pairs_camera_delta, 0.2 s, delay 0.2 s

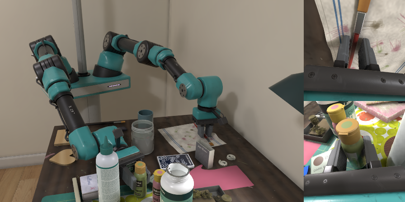R -33 209 680, 57 44 -69, -82 20 -54, 33. L 207 126 999, -1 94 35, -98 6 -20, 20. Camera 1258, 1 -93 -37

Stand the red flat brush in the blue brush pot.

R: position x=+0 y=+1 z=+0 rotation rx=+0.1 ry=+0.0 rz=+0.1 grip=+13 | L: position x=+0 y=+2 z=+1 rotation rx=+0.0 ry=+0.1 rz=+0.0
